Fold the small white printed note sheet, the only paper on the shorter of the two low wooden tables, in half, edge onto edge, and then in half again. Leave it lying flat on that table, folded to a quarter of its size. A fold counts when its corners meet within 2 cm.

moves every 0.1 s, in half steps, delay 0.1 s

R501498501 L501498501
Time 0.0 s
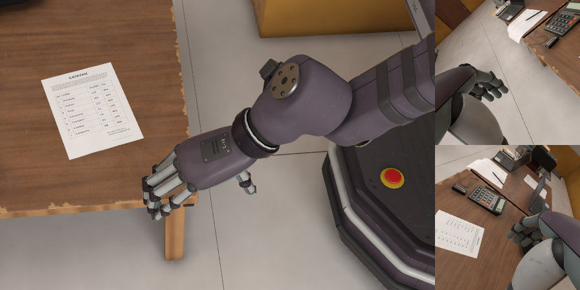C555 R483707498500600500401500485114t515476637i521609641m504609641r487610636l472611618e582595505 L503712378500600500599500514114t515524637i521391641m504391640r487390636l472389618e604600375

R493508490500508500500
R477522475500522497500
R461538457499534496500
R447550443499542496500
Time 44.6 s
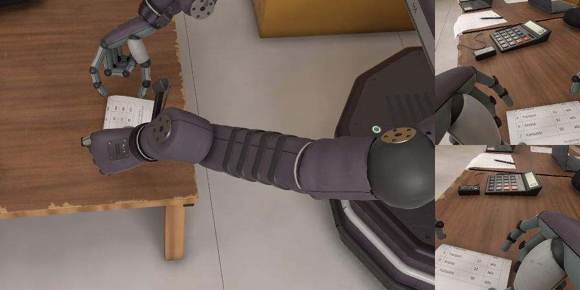C555 R464768469500586448401505509031t515505640i521578641m506525582r492524571l478527564e543647510 L464768436497586551599494516031t515494639i521422641m506475582r492476571l479473564e565678369

hold
R499486501500498503500 L500488497
hold
hold
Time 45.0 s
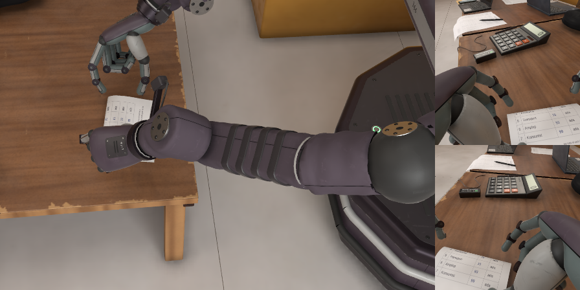C555 R463766469501586449400505508031t515505640i521578641m506525582r492524571l478527564e544645511 L464766435497586551599494515031t515494639i521422641m506475582r492476571l479473564e564675369

R500498500500500500500 L501498501
L501498501
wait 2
Lt500513500i501509500m500497509
Lt503512502i503506502
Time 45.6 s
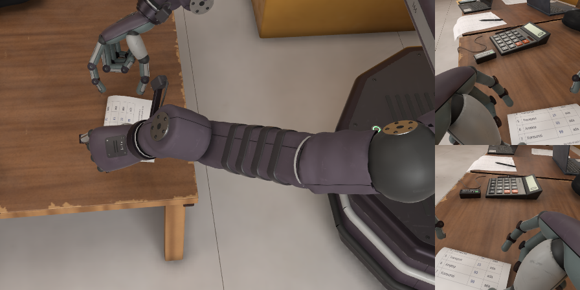C555 R463765469500586449400505507031t515505640i521578641m506525582r492524571l478527564e544645511 L464765435498586551599494515031t515494639i521422641m506475582r492476571l479473564e564675369

Lt504516500i502506501m500497509
Lt503516498i501506501m500496509
Lt500517496i499508500m500496509
Lt499516496i499508500m499495509
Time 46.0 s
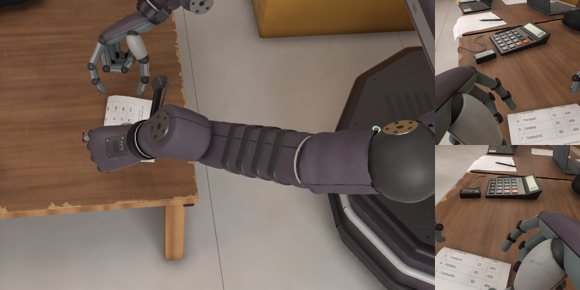C555 R463765469500586449400505507031t515505640i521578641m506525582r492524571l478527564e544645511 L464765435498586551599494515049t518515639i523432642m506470595r492476571l479473564e564675369

Lt499513496i499508500m499495509
Lt499510496i499509499m500494509
Lt499508496i499509498m500494509
Lt499506497m500493509
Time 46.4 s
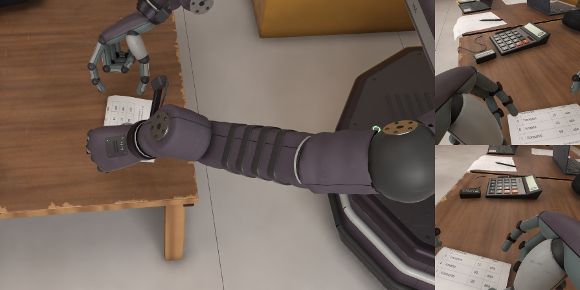C555 R463765469500586449400505507031t515505640i521578641m506525582r492524571l478527564e544645511 L464765435498586551599494515064t517532634i521443642m505464607r492476571l479473564e564675369

Li500503499m500492508
Lm500492508
Lt500503498m500491507
Lm500491507
